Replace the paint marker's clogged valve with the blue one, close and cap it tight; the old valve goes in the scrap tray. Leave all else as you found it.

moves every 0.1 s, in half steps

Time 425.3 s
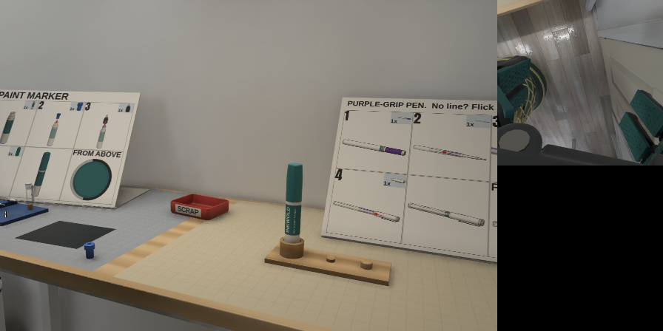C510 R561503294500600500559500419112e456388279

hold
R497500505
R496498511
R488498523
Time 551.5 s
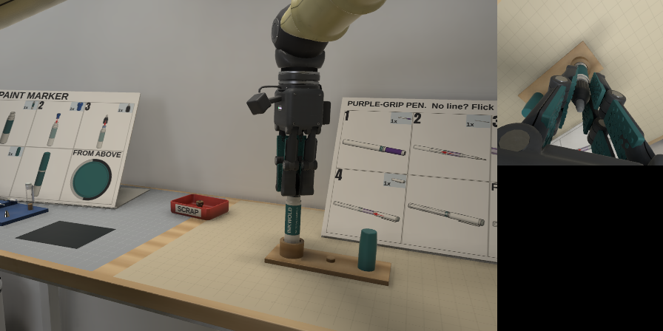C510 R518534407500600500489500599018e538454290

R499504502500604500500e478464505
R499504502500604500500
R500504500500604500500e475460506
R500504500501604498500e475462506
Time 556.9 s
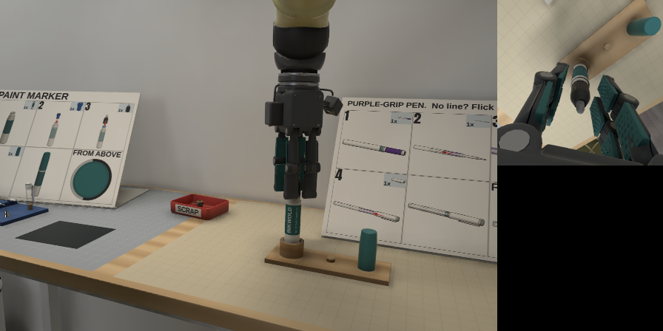C510 R518535407500600500522500402040e506418303

R500500500499398502500
R500502500499396502500e559548472
R498500499500396500500
R498500499500396500500e552550475
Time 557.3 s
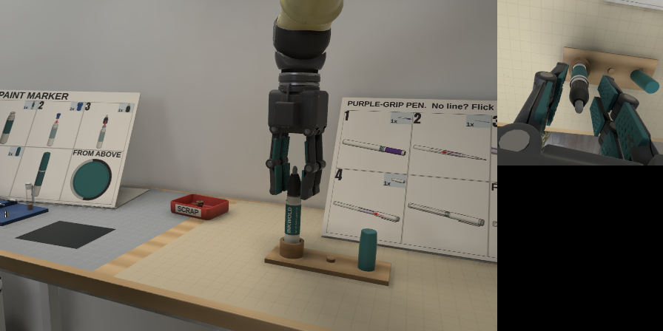C510 R518535407500600500590500456040e518428297

R497498501500396500500
R500502500500396500500e544548482
R497502501500396500500
R497500501499396502500e537548489
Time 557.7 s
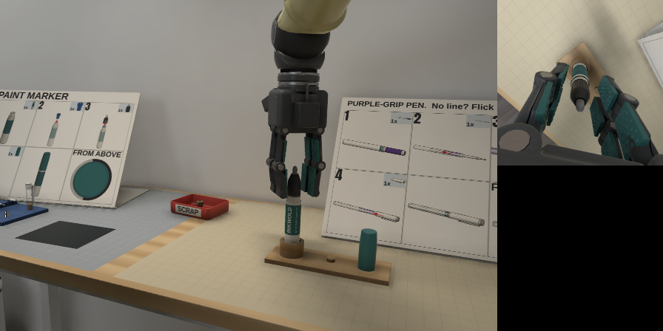C510 R518535407501600500594499534040e528439293

R497500501499396502500
R500502500500398500500e531544491
R500500500500396500500
R500500500500396500500e526544492
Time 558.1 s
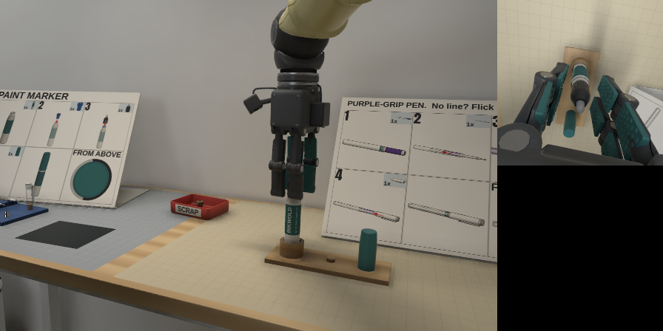C510 R518535407500600500541500591040e535448291

R499500502500396500500
R500500500500396500500e523540497
R499500502500396500500
R500500500500396500500e518538497
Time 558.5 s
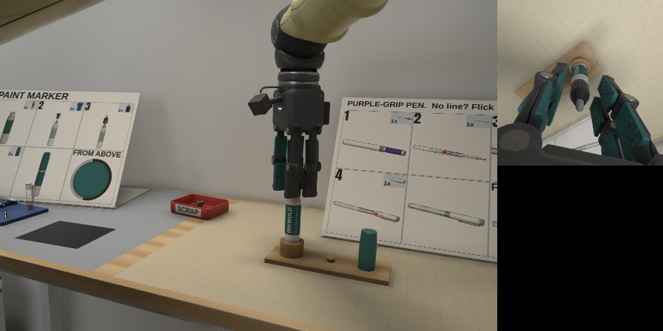C510 R518534407500600500472500596040e539457290

R500500500500396500500
R500500500500396500500e517536499
R498500499500396500500
R498502499500400500500e513532501
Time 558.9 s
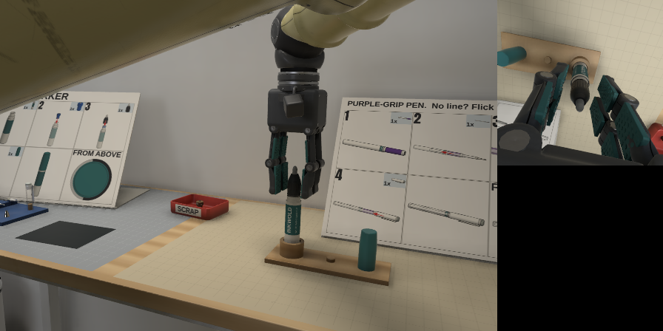C510 R518534407500600500412500547040e543464289

R498500499500418500500
R499500502500442500500
R499498502500470500500
hold
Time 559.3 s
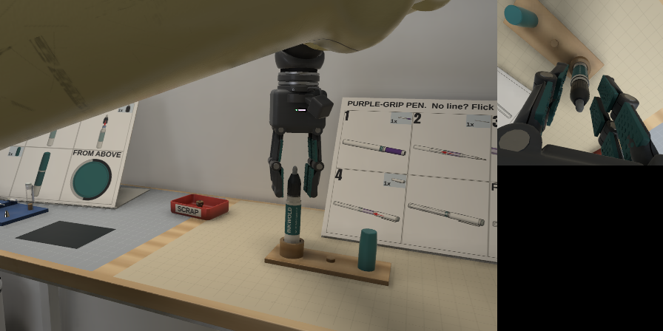C510 R518535407500600500400500493040e544468289

hold
R498502499500500500491
hold
R500500500
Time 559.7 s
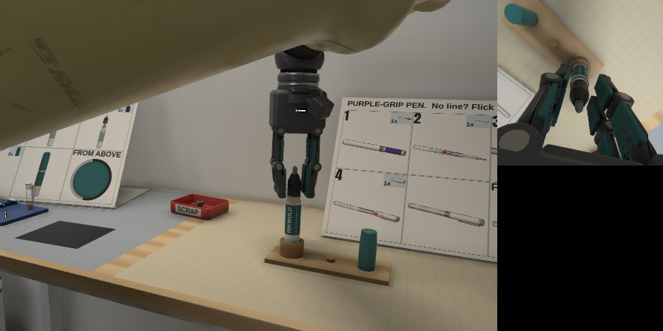C510 R518535407500600501400500492031e544468289

hold
R500498500498500499469
hold
R499500502500500500500
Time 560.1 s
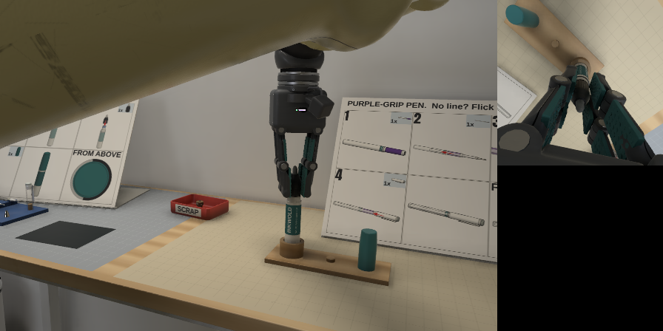C510 R518535407500600500400500492018e544468290

hold
hold
R499500497502500501500e505510491
R500500493506500501500
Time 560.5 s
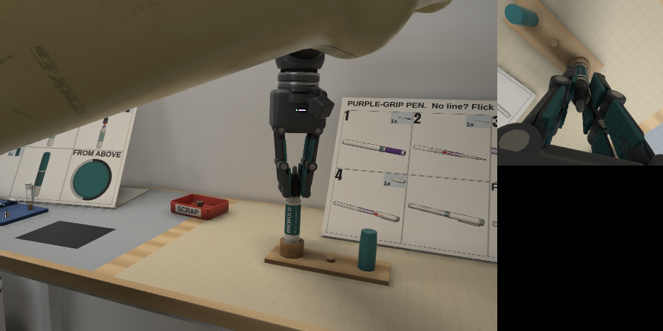C510 R518535406500600501400500492018e545469289

R502500489509500501500
R502500489511500502500
R501500491511500502500
R498502492509500501500
